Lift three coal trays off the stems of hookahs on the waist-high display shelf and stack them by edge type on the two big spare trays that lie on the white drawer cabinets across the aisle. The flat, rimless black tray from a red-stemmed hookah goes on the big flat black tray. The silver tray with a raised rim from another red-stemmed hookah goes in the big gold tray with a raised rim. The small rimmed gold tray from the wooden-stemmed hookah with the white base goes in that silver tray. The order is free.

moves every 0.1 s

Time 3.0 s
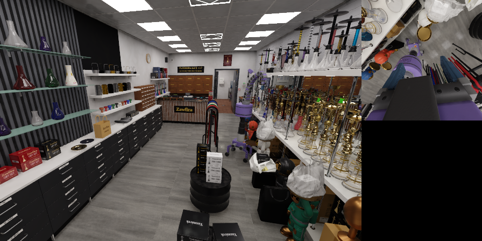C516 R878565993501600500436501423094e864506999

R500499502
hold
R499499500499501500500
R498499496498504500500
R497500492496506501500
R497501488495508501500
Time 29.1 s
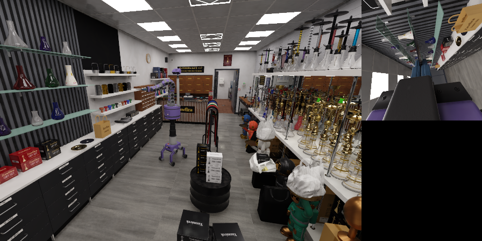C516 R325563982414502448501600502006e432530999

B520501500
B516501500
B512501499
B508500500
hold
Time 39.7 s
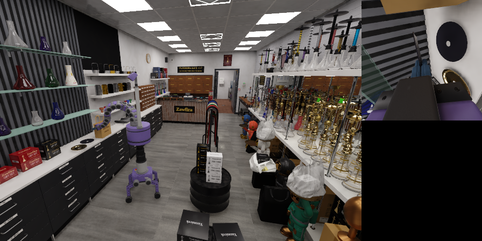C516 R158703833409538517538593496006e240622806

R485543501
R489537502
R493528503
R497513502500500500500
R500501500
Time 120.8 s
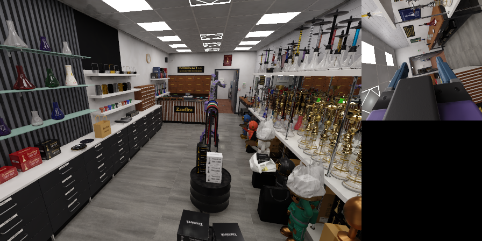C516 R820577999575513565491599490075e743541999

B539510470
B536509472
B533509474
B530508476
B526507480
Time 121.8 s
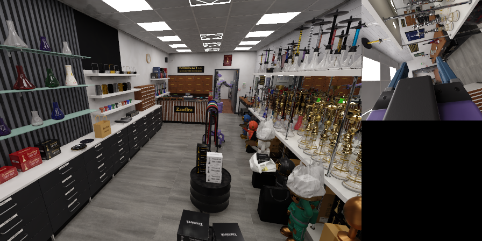C516 R868576999585513551490599492075e775541999

B506502495
hold
hold
hold
hold
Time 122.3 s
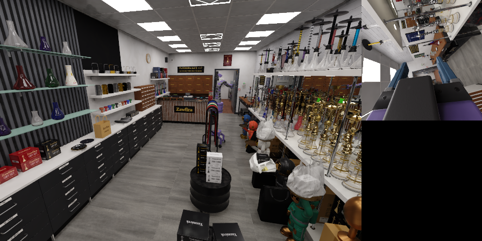C516 R870576999585513550490599492075e777541999

hold
hold
hold
B502502497
B507506489
B514511479
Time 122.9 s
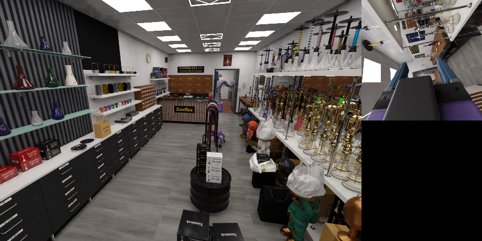C516 R872576999586513549490599492075e779541999

B522517469
B528522460
B534526451
B539529443
B544533436
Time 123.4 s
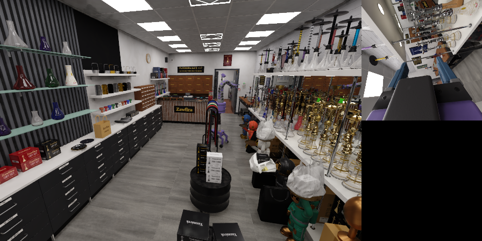C516 R903576999593513534489599494075e800541999

B549535430
B552537426
B555539423
B556539421
B555539422
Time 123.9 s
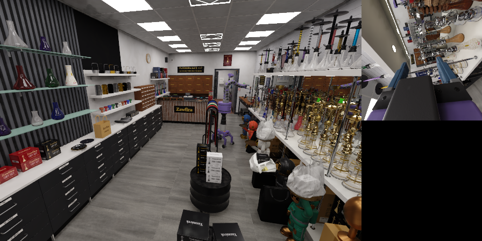C516 R943577999599513510487599497075e832541999

B554539423
B554538424
B551536427
B547534432
B543532438
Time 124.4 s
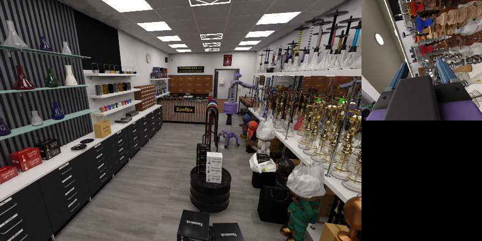C516 R974577999597513481487599501075e857541999

B539529445
B533525453
B526520462
B520515471
B513510480
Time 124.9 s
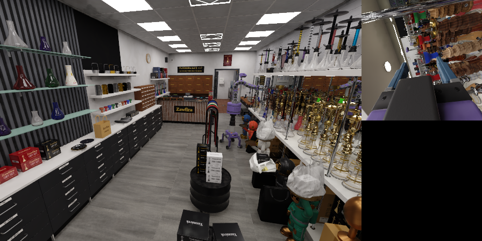C516 R983577999592513464487599503075e868541999

B506505490
hold
hold
hold
hold
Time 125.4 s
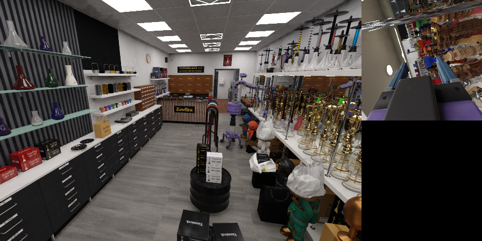C516 R983576999591513461488599503075e870541999

hold
hold
hold
hold
hold
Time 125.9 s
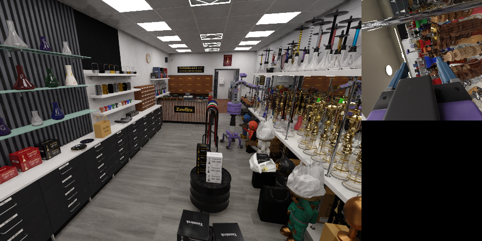C516 R983576999591513461487599503075e871541999

R508506494
R518513487500501501500
R528521483
R534525482501501501500
R536525478501502501500
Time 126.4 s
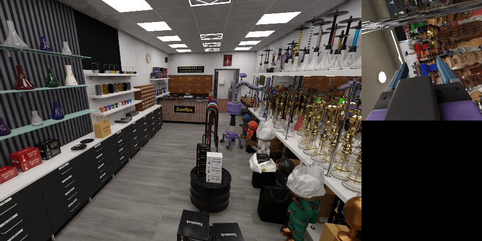C516 R998586999590515460485599504075e885546999

R533525476
R526522480500501501500
R518515485
R508508494
R500500499
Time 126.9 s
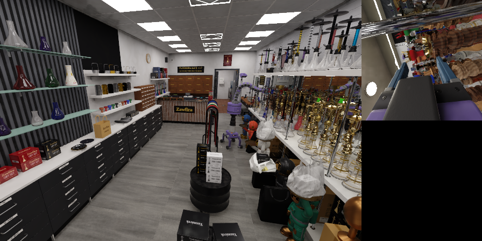C516 R999595999589516458484599505075e899555999

R497497501
hold
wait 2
R499499502
R500499502
hold
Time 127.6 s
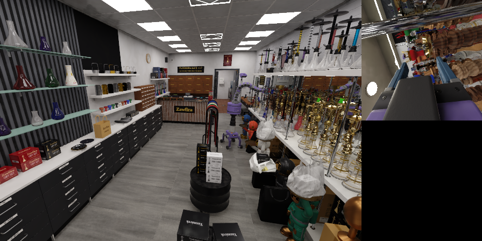C516 R999595999590516458484599505075e899555999

hold
hold
R505507497500500500461
R513517494
R518523491
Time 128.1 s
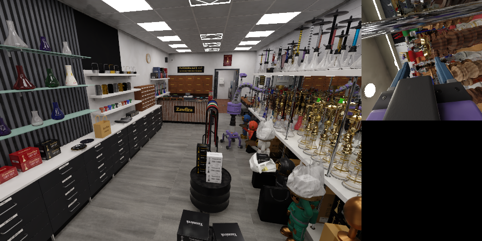C516 R999599999590516459484599505062e903558999

R519522490
R519515491
R519509490
R519504490
R517502491
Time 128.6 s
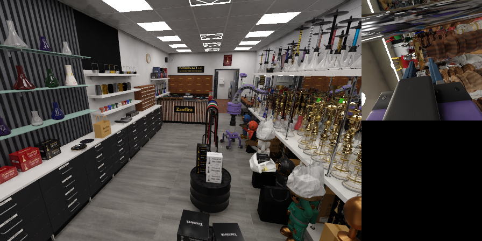C516 R999607999590517459484599505036e914567999

R514501493500501499500
R510502496
R504499499
R500497501500500500500
hold
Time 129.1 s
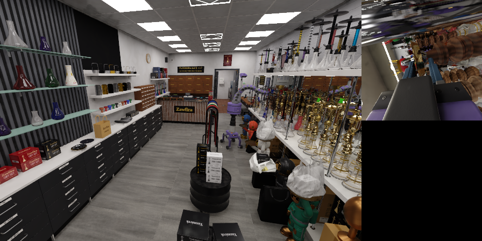C516 R999609999589517458484599506036e919570999

R498498501500500500464
R498499501
hold
hold
hold
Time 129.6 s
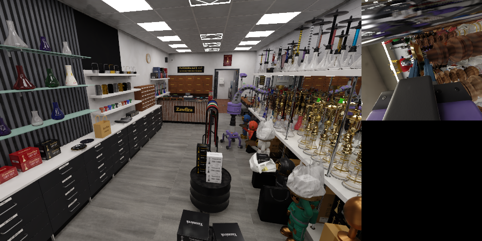C516 R999609999589517458484599506016e919570999

hold
hold
hold
R499490501
R498482501
R498477501
